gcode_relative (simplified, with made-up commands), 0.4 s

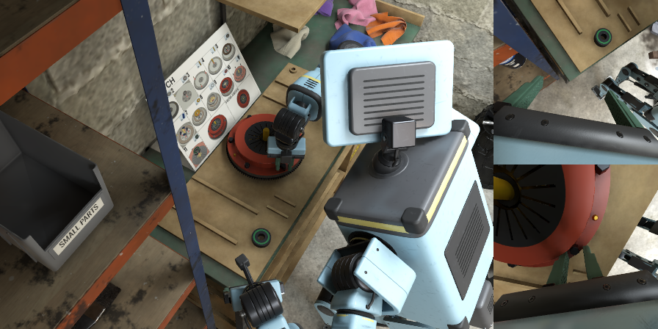R 430 -14 72, 0 0 -100, -86 -51 0, 27. L 289 398 154, 33 -35 -88, -72 -70 0, 110. Base. Camera 89 724 1237, 31 -48 -82, -84 -55 0

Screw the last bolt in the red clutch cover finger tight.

T1 G91 G1 X-0.6 Y-0.7 Z-0.1 A0.0 B0.0 C4.3 S29.0
